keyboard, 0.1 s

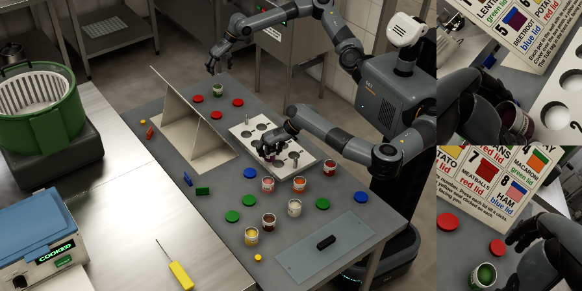R -26 1206 1785, 0 100 0, -90 0 -43, 70, tips 17 3 124, 28 90 124, 6 90 125, -13 40 67. L 161 1267 1307, -6 100 -1, 99 7 10, 38, tips 17 -18 124, 26 -73 125, 6 -72 124, -14 -43 57. Base. Camera 1349, -2 68 73, 100 3 0

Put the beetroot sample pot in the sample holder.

L> d16 w5 x15
